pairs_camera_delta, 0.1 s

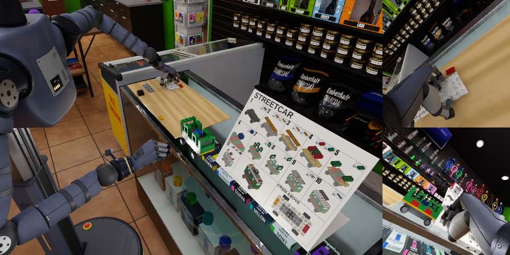R -78 89 916, 77 18 61, 45 -84 -31, 0, tips 21 44 80, 18 47 124, 6 43 74, -10 40 66, -22 39 60. L -117 -239 1486, 0 82 58, -86 29 -42, 34, tips 15 -13 109, 15 -81 110, 6 -44 75, -10 -40 66, -21 -39 60. Base. Camera 674, 0 -82 -58

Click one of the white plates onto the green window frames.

R: position x=+0 y=+0 z=+0 thumb thumb_x=+0 thumb_y=+1 thumb_z=+0 index index_x=+0 index_y=-1 index_z=+0 middle middle_x=+0 middle_y=+0 middle_z=+0 ring ring_x=+0 ring_y=+0 ring_z=+0 little little_x=+0 little_y=+0 little_z=+0 | L: position x=+0 y=+1 z=+1 grip=-2 thumb thumb_x=+1 thumb_y=-3 thumb_z=+0 index index_x=+0 index_y=+0 index_z=+0 middle middle_x=+0 middle_y=+0 middle_z=+0 ring ring_x=+0 ring_y=+0 ring_z=+0 little little_x=+0 little_y=+0 little_z=+0 | base forward=+0 left=+0 turn_left=+0.0
